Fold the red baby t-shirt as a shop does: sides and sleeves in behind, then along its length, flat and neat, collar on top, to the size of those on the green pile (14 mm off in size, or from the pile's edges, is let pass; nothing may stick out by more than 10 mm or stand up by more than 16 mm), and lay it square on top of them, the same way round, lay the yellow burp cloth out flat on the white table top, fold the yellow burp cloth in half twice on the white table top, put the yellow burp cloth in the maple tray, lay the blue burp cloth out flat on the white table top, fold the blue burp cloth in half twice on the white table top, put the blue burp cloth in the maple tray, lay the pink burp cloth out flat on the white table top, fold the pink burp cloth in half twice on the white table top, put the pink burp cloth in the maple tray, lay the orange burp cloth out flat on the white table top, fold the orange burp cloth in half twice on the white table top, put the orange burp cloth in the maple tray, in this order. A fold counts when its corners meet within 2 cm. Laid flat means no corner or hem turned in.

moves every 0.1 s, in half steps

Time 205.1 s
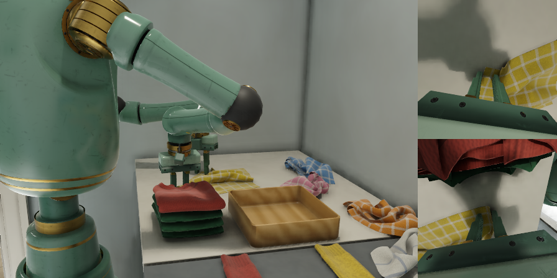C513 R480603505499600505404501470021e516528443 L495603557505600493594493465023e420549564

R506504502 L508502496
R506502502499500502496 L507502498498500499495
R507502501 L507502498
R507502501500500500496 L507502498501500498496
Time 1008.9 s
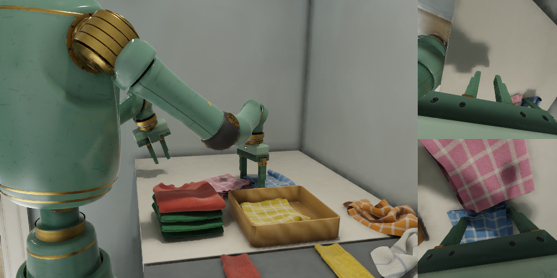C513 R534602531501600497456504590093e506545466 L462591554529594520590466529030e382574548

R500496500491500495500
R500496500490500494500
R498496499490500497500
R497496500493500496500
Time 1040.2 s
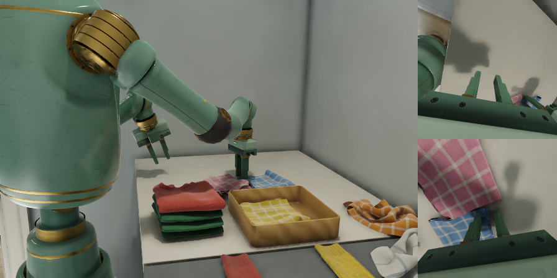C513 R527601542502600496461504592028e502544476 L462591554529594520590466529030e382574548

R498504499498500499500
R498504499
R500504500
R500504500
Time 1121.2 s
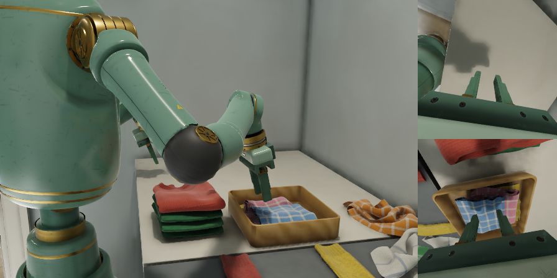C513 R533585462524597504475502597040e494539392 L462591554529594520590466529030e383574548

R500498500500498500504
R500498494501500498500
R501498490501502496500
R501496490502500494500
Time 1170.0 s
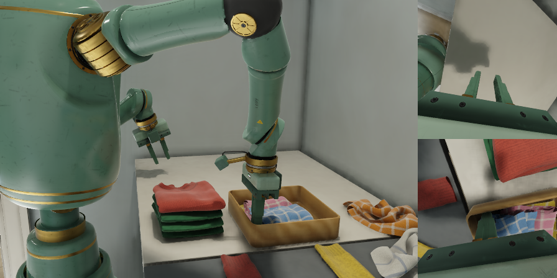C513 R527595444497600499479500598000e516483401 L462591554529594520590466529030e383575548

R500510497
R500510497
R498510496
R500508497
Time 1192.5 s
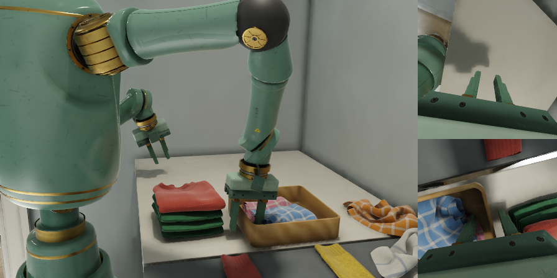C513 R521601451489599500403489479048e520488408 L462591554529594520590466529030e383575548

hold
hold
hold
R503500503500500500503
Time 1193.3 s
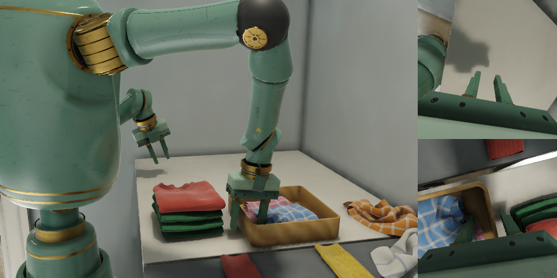C513 R522601451489599500403489479054e521488409 L462591554530594520589466529030e383575548

R503502500
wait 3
R503500500
R500498500502500501500
R497494500502500501493
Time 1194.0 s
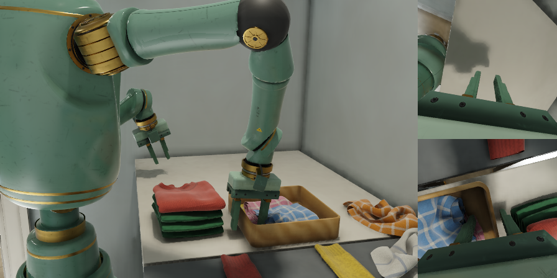C513 R522600451488599500403489479054e520488409 L462591554529594520590466529030e383575548

R496490499
R493490499
R493490499
R494490498
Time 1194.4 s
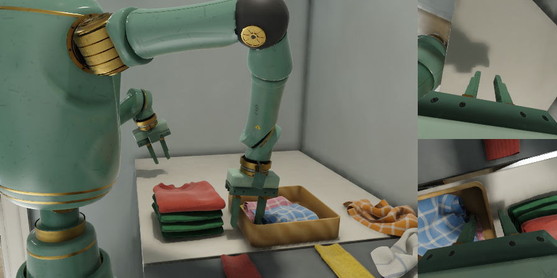C513 R521599451488599501403489479047e520487407 L462591554529594520590466529030e383575548

R494490498
R493490499
R494490500
R498488499
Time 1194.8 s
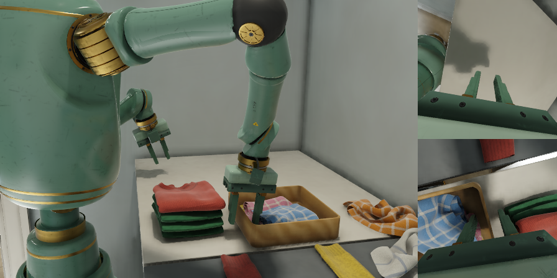C513 R520596451488599501403489479047e519486405 L462591554529594520590466529030e383575548

R498488499
R498488499500500500485
R498488499
R498488499
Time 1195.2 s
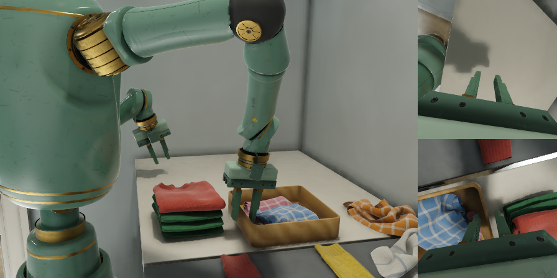C513 R520594451488599501403489479032e517485404 L462591554529594520590466529030e383575548

R498490499
hold
hold
hold
R500496500500502500500
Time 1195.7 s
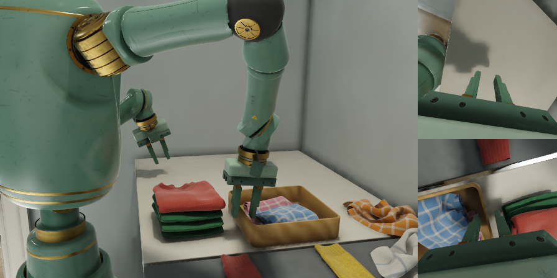C513 R520593451488599501403489479032e517484403 L462591554529594520590466529030e383575548

R500490500
R500488500500502500500
R500488500500504500500
R498488499
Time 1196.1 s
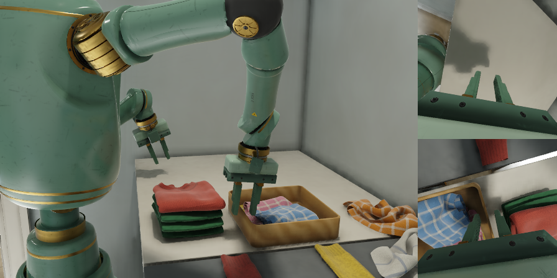C513 R520590451488599501402489482032e516483402 L462591554529594520590466529030e383575548

R500488500500504500500
R501488498
R501488498500502500500
R500488500500504500500
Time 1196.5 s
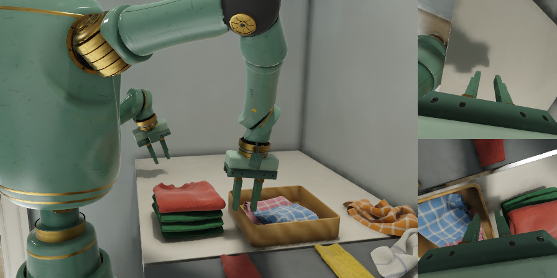C513 R520588450488599501402489484032e515482400 L462591554529594520590466529030e383575548

R500488500498506499500
R498488499498506499500e492500485
R500488500500506500500e492502485
R501488498501508498500e492496491
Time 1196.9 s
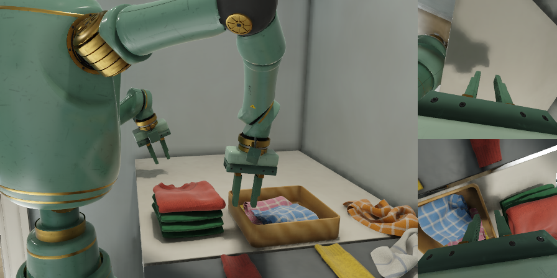C513 R520585450489599502401489488032e513482398 L462591554529594520590466529030e383574548

R501490498498510499495e495494496
R501494498498514499500e497496497
R504496498498520499500
R504496495496522499500
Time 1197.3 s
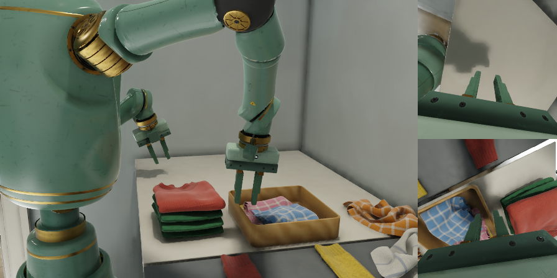C513 R521584450490599502400490500027e512480397 L462591554529594520590466529030e383575548

R504498495496524499496
R505498497497524497500
R507498495497526497500
R508498494496526499500
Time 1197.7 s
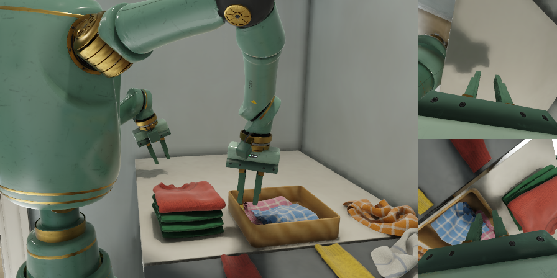C513 R522583449492600501402492519023e512479398 L462591554529594520590466529030e383575548

R511498493496526499496
R511498493497528497500
R510498495497530497500
R508498496497530497500
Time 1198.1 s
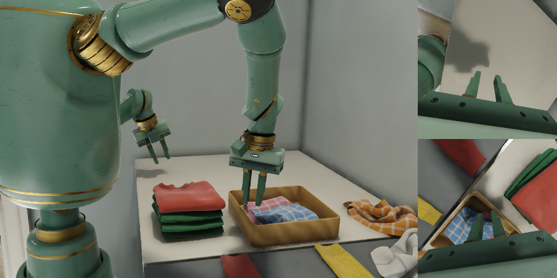C513 R525583448493600500409494540019e513477399 L462591554529594520590466529030e383575548

R507500495496528499495
R507500495497528500500
R507500495498530499500
R507500495498530499500
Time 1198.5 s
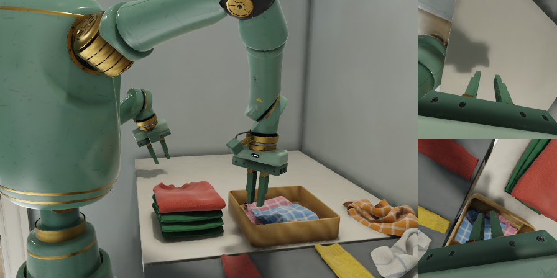C513 R526583447494600499420496560014e513476400 L462591554529594520590466529030e383575548

R507502495498528499496
R504504495498528499500
R504504495498528499500e500504497
R504506495498528499500
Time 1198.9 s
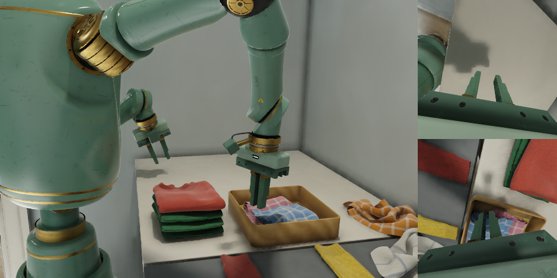C513 R527584446494600499433497574010e513476400 L462591554529594520590466529030e383575548

R504508495498528499500
R505508497498526499500
R505508497500524497503
R503508497500522497503
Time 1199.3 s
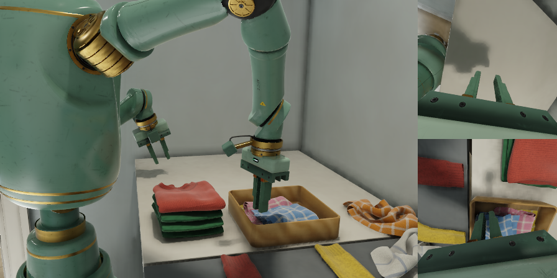C513 R529586445496600499452498588013e514476401 L462591554529594520590466529030e383575548

R503508497500520500495
R504508498500520500500
R503510497498518499495
R501510498498514499500
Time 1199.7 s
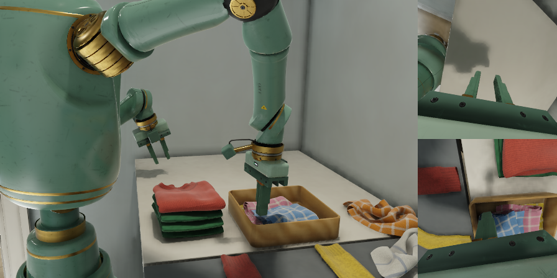C513 R530588444496600499466499594000e515477402 L462591554529594520590466529030e383575548

R501510498500510500500
R501510498500508500500
R500510500500506500500
R500512500500506500500
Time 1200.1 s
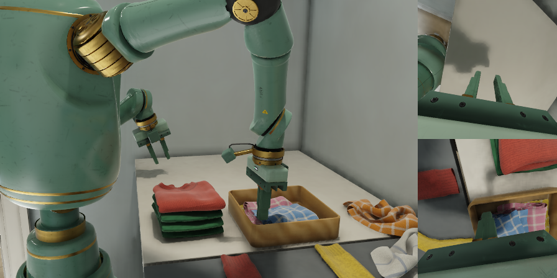C513 R530591444496600499472499596000e516478404 L462591554529594520590466529030e383575548

R500512500500506500500
R500510500500504500500
R501510498501504498500
R501510498
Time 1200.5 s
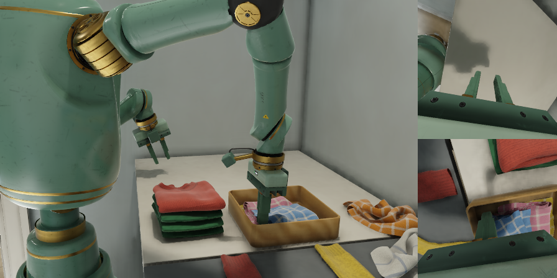C513 R530593444496600500476499597000e517480404 L462591554529594520590466529030e383575548

R500510500500504500500
R498510499
R498510499500504500500
R500510500
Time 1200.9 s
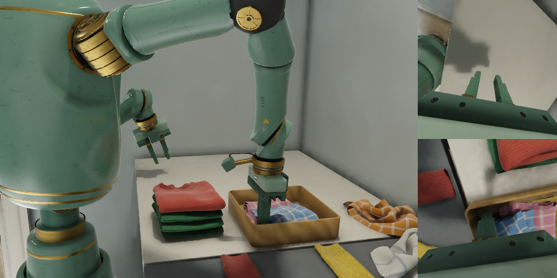C513 R530596444496600500479499598000e518481405 L462591554529594520590466529030e383575548

R500506500500502500500
hold
hold
hold
R500504500
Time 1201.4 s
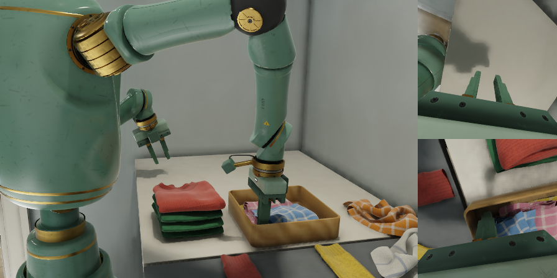C513 R530597444496600500480499598000e518482406 L462591554529594520590466529030e383575548

R500508500
R500508500498498499500
R502508501
R502508501
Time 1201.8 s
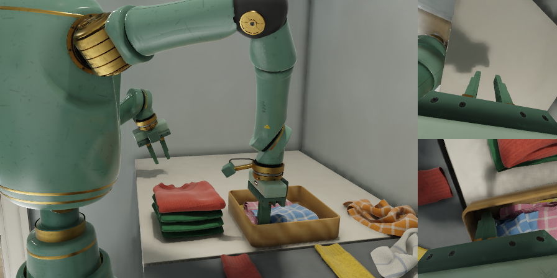C513 R530599444496600499479500598000e519483407 L462591554529594520590466529030e383575548

R502508501
R500508500
R500508500
R500508500
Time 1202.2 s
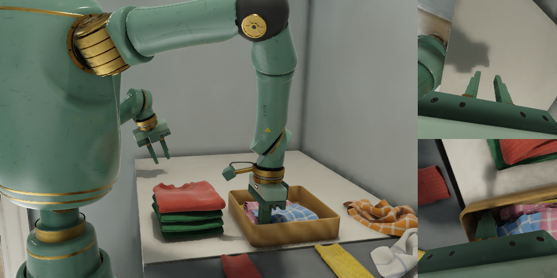C513 R531601444496600499479500598000e520484409 L462591554529594520590466529030e383575548

R500508500
R500508500
R500508500
R500500500
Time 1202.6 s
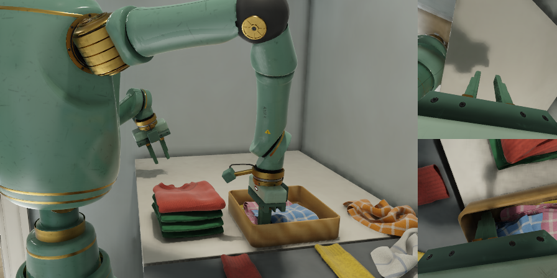C513 R531602444497600499479500598000e520485409 L462591554530594520589466529030e383575548

hold
R498500499
hold
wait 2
R500500500
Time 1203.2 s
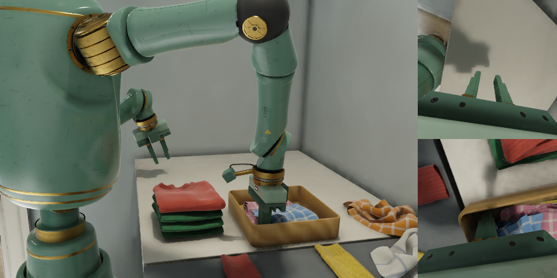C513 R531602444497600499479500598000e520485409 L462591554529594520590466529030e383575548

R504500501
R510500503
R513500503
R513500503
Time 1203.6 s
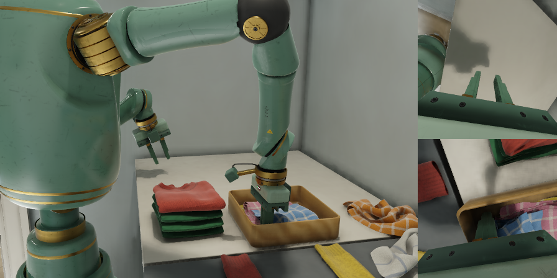C513 R532602444496600499479500598000e521485410 L462591554529594520590466529030e383575548

R513500503
R513502503
R510502503
R512500505
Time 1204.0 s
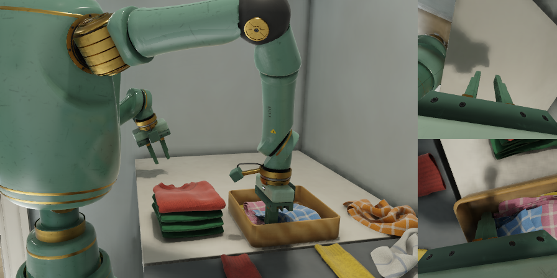C513 R535602445496600499479500598000e521485411 L462591554529594520590466529030e383575548

R515500504
R513500503
R512502502
R512500502
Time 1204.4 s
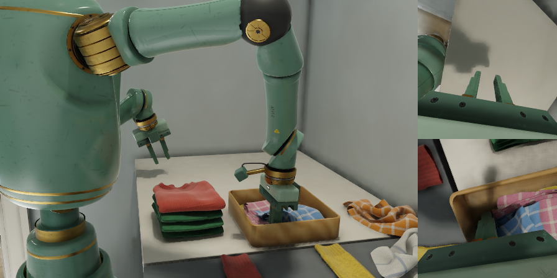C513 R537602446496600499479500598000e522486412 L462591554529594520590466529030e383575548

R513500503
R512500502
R512502502
R509502502
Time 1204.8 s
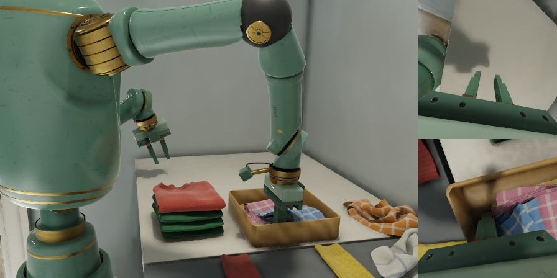C513 R540602446496600499479500598000e522487413 L462591554529594520590466529030e383575548

hold
hold
hold
R498500499
R494496498
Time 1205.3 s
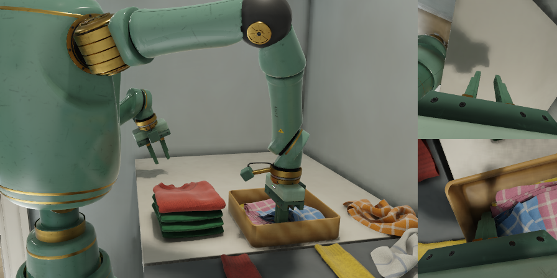C513 R541602446497600499479500598000e522487413 L462591554529594520590466529030e383575548

R491494495
R488494495
R491494498
R493492499
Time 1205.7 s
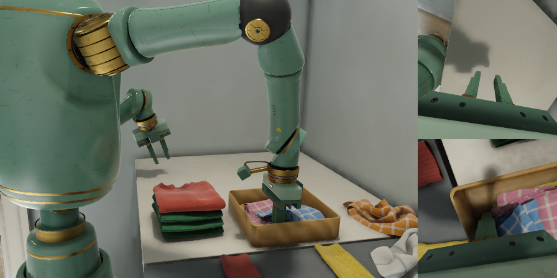C513 R539601446497600499479500598000e521485411 L462591554529594520590466529030e383575548

R493490499499498502500
R494490498500496500500
R494490498500496500500
R493490499500496500500
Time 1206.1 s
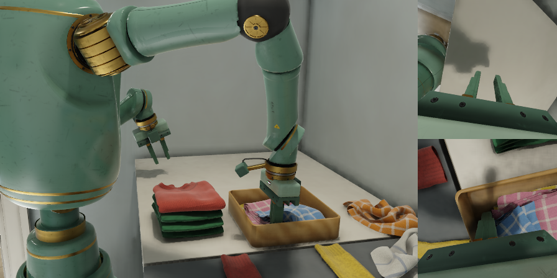C513 R537599445496600499477500597000e520484410 L462591554529594520590466529030e383575548

R494490500498496499500
R494490500498496499500
R495490503500494500500
R496490502500494500500
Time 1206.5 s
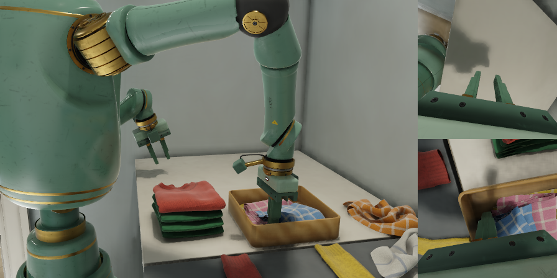C513 R536597446497600498474501596000e520482409 L462591554529594520590466529030e383575548

R494488500500496500500
R493488502501496498500
R493490502501494498514
R495492503500492500511
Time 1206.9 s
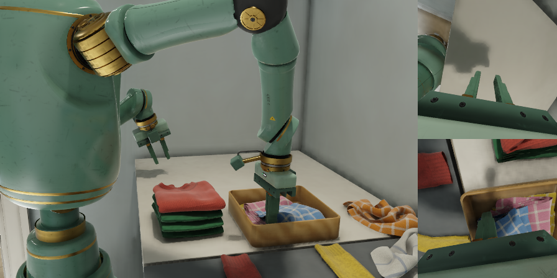C513 R535594446498600499469500595007e519481408 L462591554529594520590466529030e383575548

R494492508500490500500
R492492509500488500508
R494494508500490500500
R495496509501490498500
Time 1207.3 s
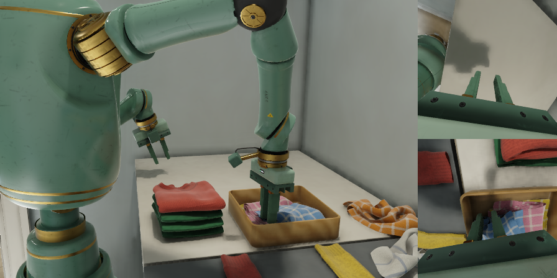C513 R534593448498600499462500592019e519480408 L462591554529594520590466529030e383575548

R495496509501490498508
R495496509500490500500
R495496509500490500500
R495496509500490500500
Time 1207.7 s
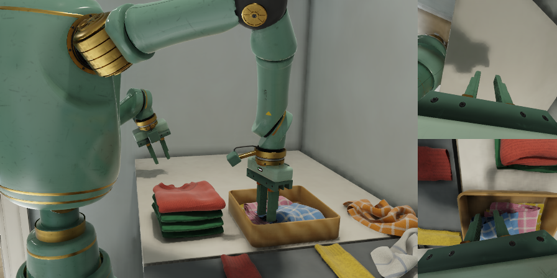C513 R533592450499600499455500589027e519479409 L462591554529594520590466529030e383575548

R495498509501488498507
R494500510501488498500
R494500510500488500500
R494500510498488499504
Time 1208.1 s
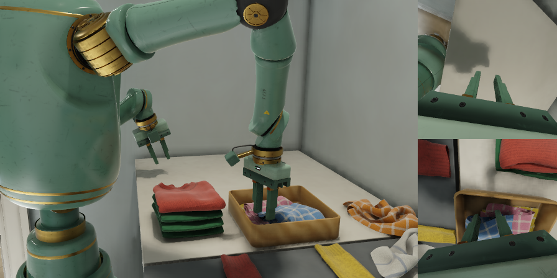C513 R532592452499600499447500585034e520479411 L462591554529594520590466529030e383575548

R495502509500488497500
R495504509500488497500
R495504506498488499500
R495506506498488499507
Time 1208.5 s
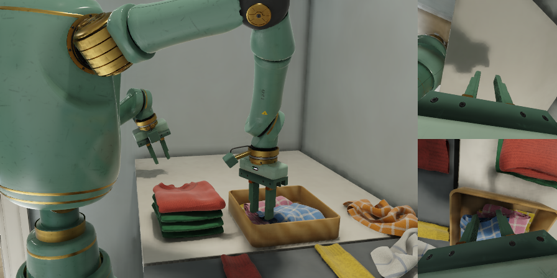C513 R531593454501600498439502579038e521479414 L462591554529594520590466529030e383575548

R496506507498490499500
R498504506498492499500
R497502503
hold
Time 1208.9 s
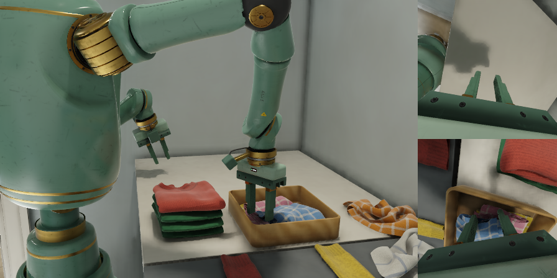C513 R530594455502600497434503575045e522480416 L462591554529594520590466529030e383575548

hold
R500500500
R498504499498498499500
R498508499496498499500
R497508497496500499500
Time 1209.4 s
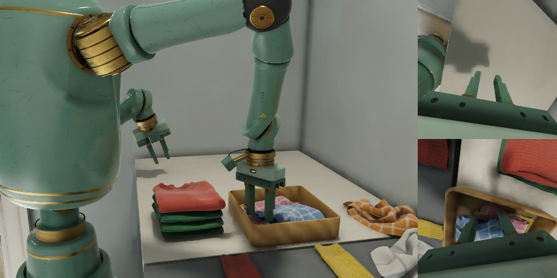C513 R530595455502600496434505575045e523480417 L462591554529594520590466529030e383575548

R497508497496500499500
R498508499
R498508499496500499500
R498508499496500499500
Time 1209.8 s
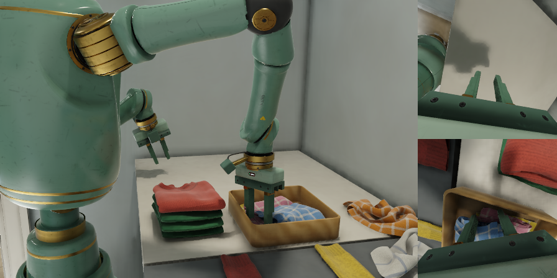C513 R530597454503600493434508574045e524481420 L462591554529594520590466529030e383575548

R500508500497500500500
R498508499
R498508499
R500510500
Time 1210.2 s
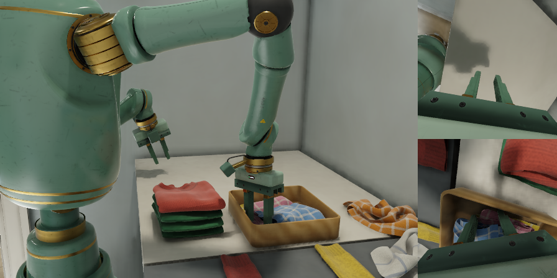C513 R530599454503600491434508574045e524482422 L462591554529594520590466529030e383575548

R500510500
R500508500
R500498500
hold
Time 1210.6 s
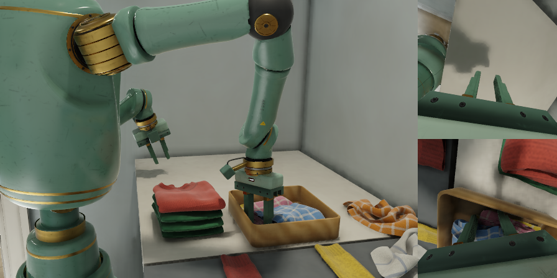C513 R530600454503600491434509574045e525483423 L462591554529594520590466529030e383575548

hold
hold
hold
hold
R498500499500504500497
